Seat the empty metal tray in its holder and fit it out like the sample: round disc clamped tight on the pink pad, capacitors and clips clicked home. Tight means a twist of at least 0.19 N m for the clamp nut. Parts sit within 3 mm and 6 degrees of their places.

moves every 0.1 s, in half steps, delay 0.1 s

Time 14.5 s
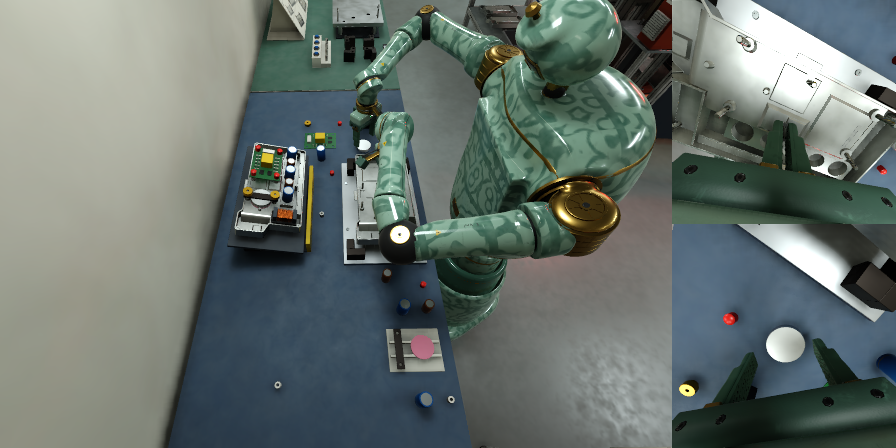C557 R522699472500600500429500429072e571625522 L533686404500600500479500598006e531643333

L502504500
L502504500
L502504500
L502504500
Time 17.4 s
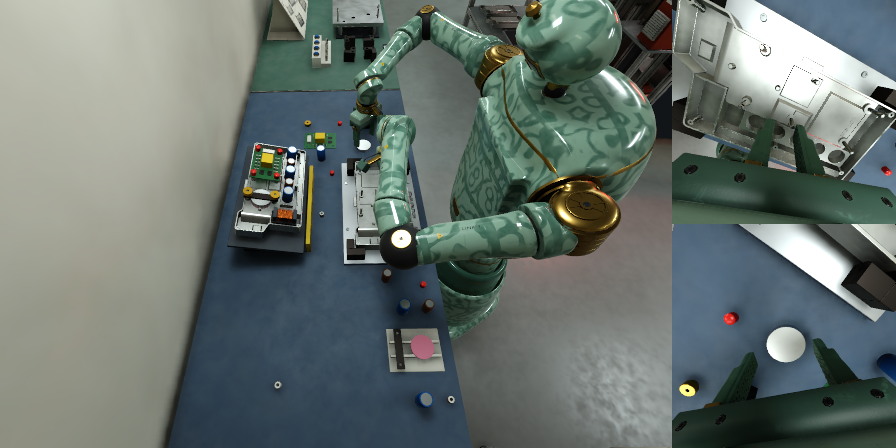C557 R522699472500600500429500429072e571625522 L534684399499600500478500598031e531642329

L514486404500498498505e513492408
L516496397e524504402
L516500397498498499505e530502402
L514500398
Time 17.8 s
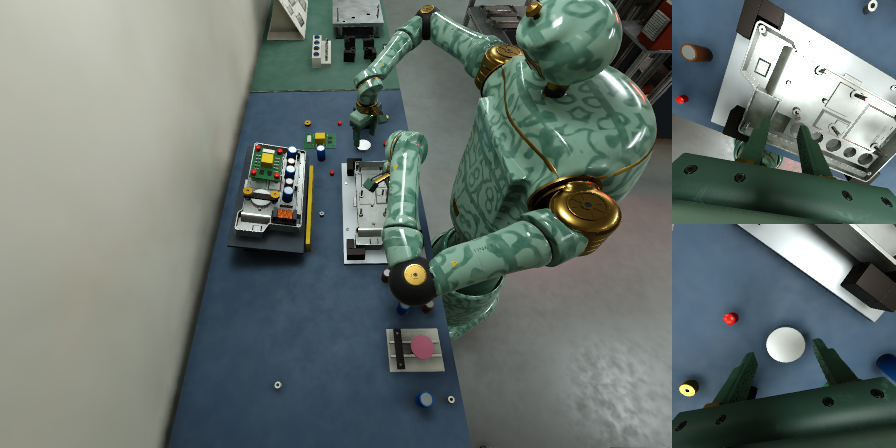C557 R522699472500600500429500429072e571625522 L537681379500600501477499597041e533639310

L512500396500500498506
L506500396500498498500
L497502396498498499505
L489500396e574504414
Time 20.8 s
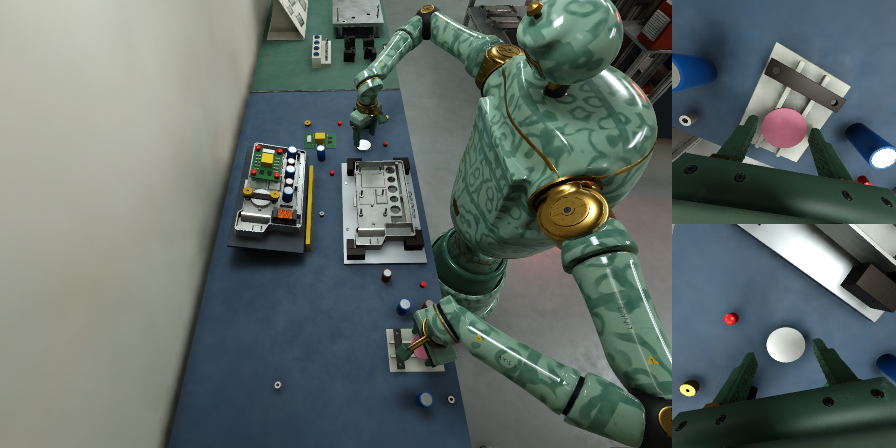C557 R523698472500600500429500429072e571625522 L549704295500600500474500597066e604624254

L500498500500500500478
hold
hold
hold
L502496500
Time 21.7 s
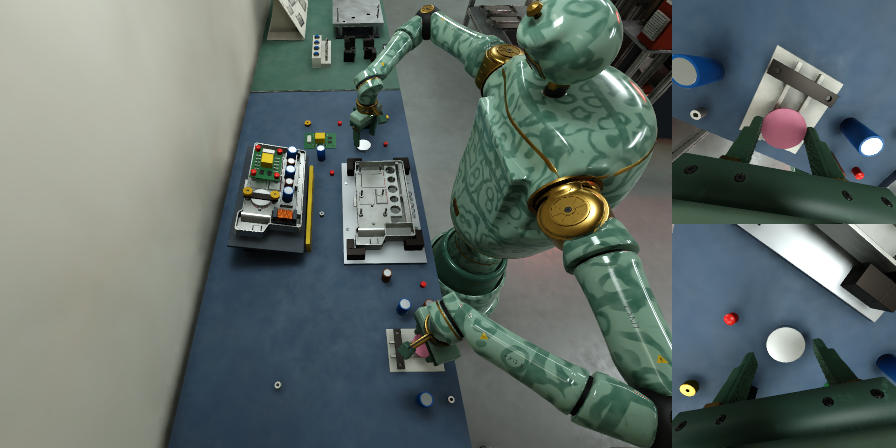C557 R523698472500600500429500429072e571625522 L549698295499600500474500597054e605622253

L486416526500496498500
L473428550500490498500
L460458571500488498500
L453484585502486500500
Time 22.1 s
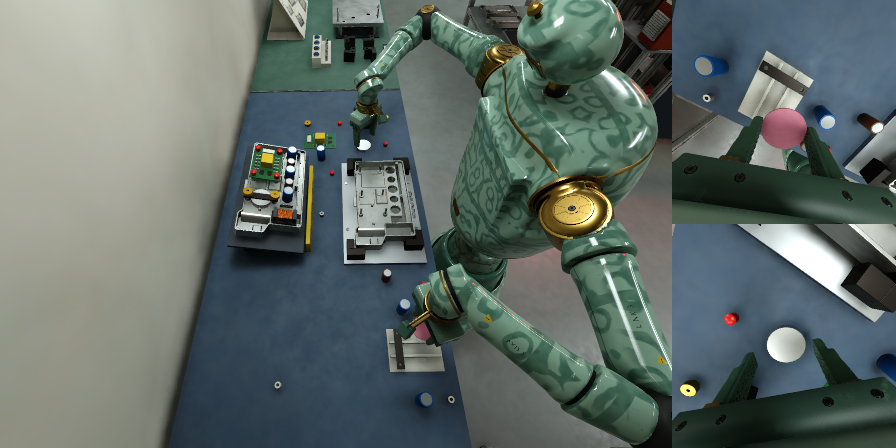C557 R523698472500600500429500429072e571625522 L545681302499600499469500595054e601623254

L459496594502484500500e385560534
L468498598500484500500e387540544
L479498600500484500500
L488498602500484500500
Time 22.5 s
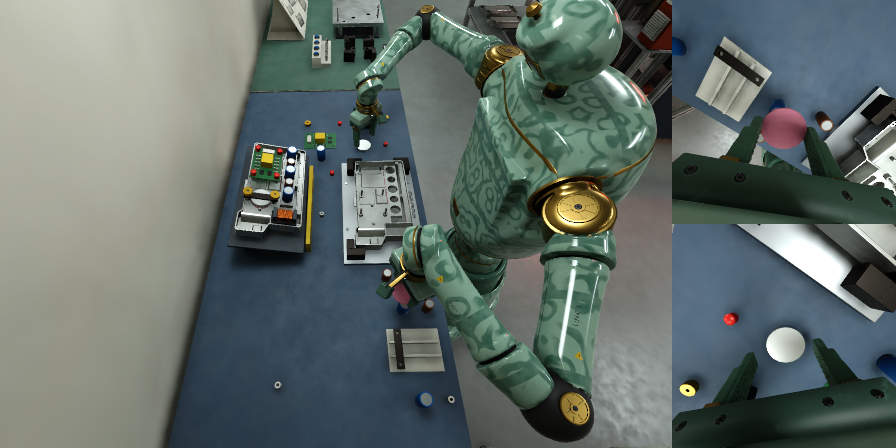C557 R522698472500600500429500429072e571625522 L537680323500600500459501591054e577636260

L491500601500484502500
L489500601502484501500
L488498602502484500500
L483498601502484500500
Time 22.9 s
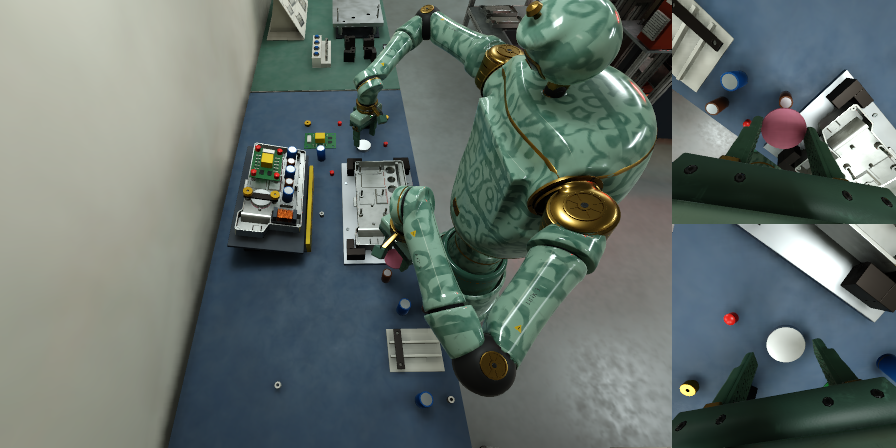C557 R522699472500600500429500429072e571625522 L535680342500600499449500586054e556639275

L481500601502482501500
L479500600502482501500e440502591
L476498598502484501500e448502593
L476502596502484500500e458500590
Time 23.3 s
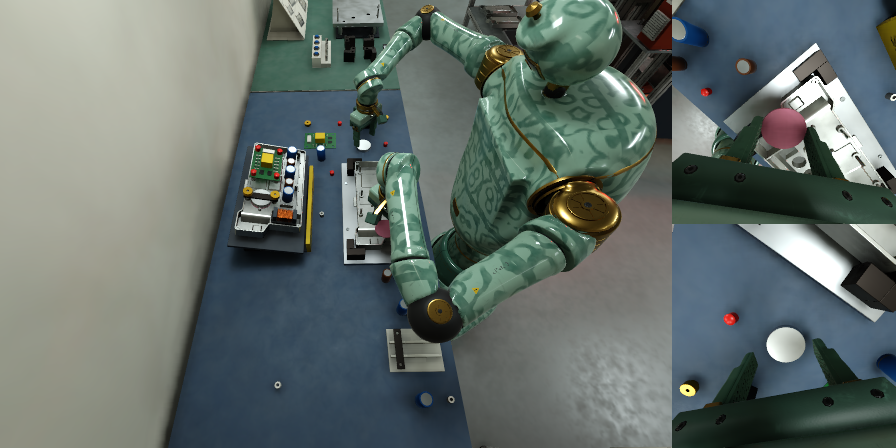C557 R523699472500600500429500429072e571626522 L530681367500600499437501578054e540638294

L476514590502484500500e471508585
L479530577502486501500e483524574
L487542548
L494542520
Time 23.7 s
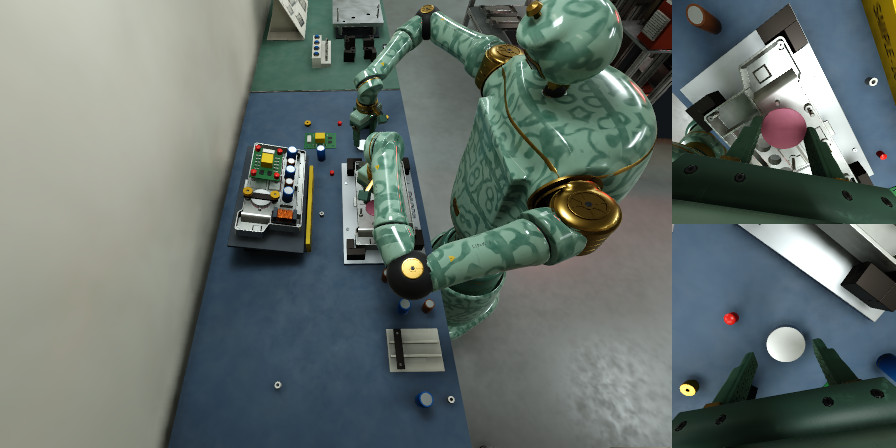C557 R523699472500600500429500429072e571625522 L525685385500600499430501571054e533639313

L499526502
L501510498
hold
hold
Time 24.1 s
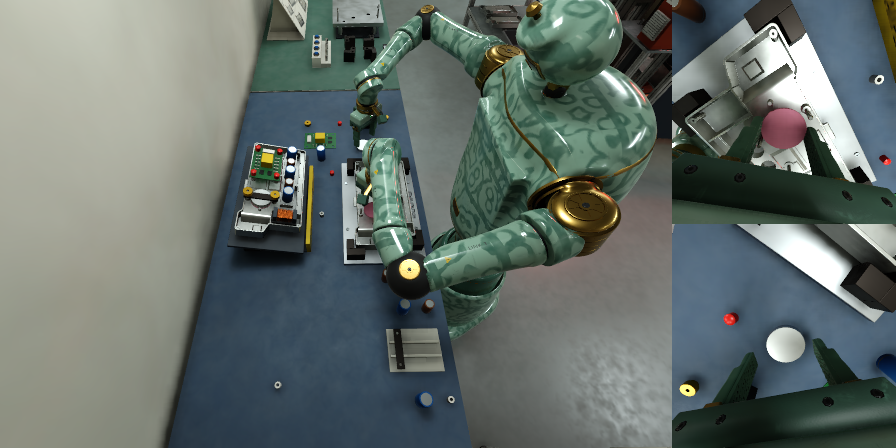C557 R522698472500600500429500429072e571625522 L525690386500600500429500571054e533644315

hold
L500502500
L502504500
L502508500
L500510500
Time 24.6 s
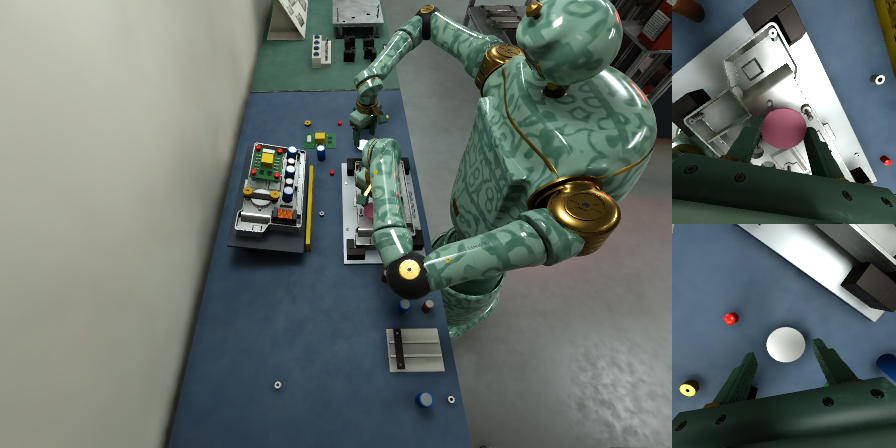C557 R522699472500600500429500429072e571625522 L525690386500600500429500571054e534645315

L500510500
L502510500
L502510500
L502510500
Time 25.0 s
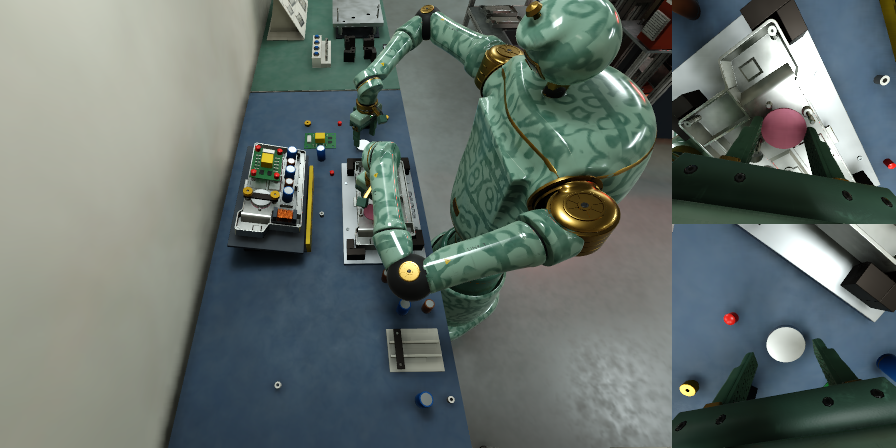C557 R522699472500600500429500429072e571625522 L525693386500600500429500571054e534647315

L500510500
L500510500
L502508500
L501504498
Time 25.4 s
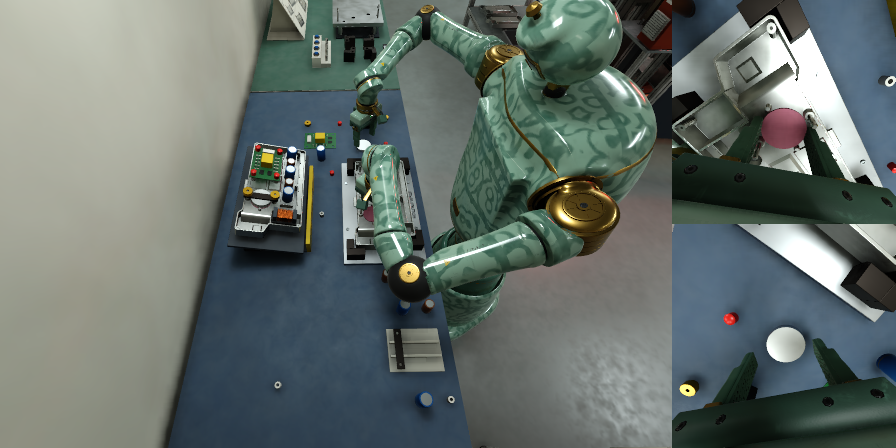C557 R522699472500600500429500429072e571625522 L525695386500600500429500571054e535649315

L500502498
hold
hold
R498516499
R495530497
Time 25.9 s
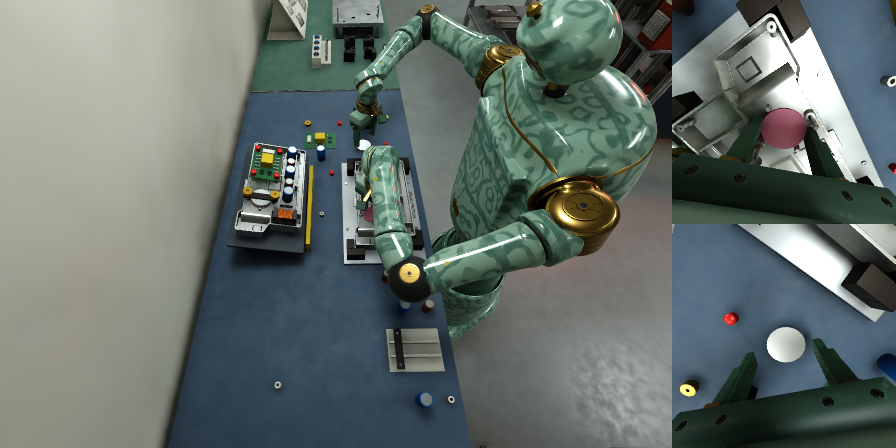C557 R523699472500600500429500429072e571625522 L525696386500600500429500571054e535649315

R497532497
R500524498500500502494
R500516500
R502508500
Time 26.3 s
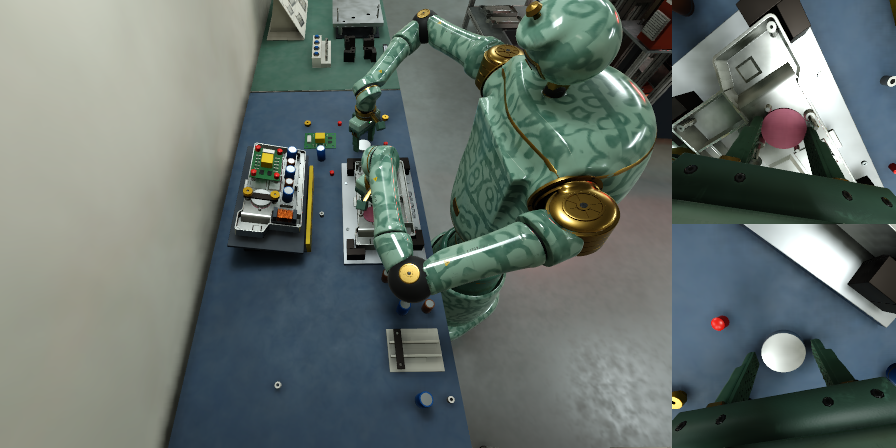C557 R522704471500600500429500429068e569628521 L525696386500600500429500571054e535649315

hold
R500500500
R500500500500500500478 L500502498500500500514
L500502498500500500509
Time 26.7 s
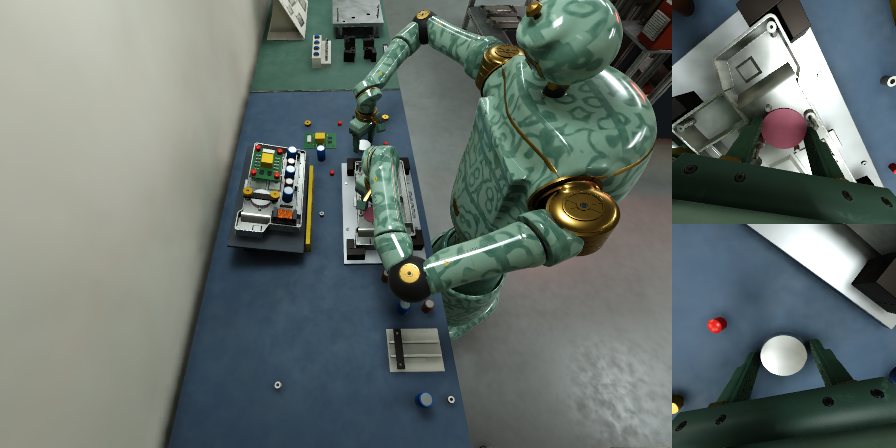C557 R522706471500600500429500429066e569628521 L525696386500600500429500571054e535649315

hold
hold
R500496500 L502498500
R500478500 L501478498
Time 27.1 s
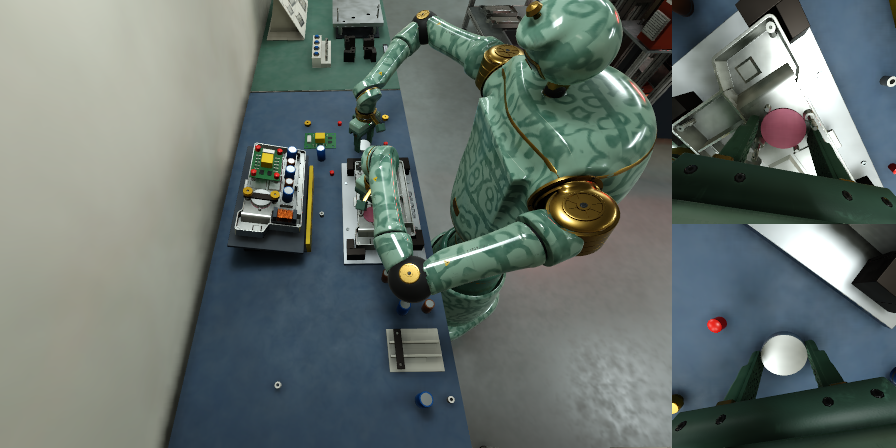C557 R522706471500600500429500429054e569628521 L525695386500600500429500571063e535649315

R500456500 L501452496500498502500
R502430500 L505432476500494500500e492452477
R501414494 L507428453500490500494
R500414473 L510452423500482500500
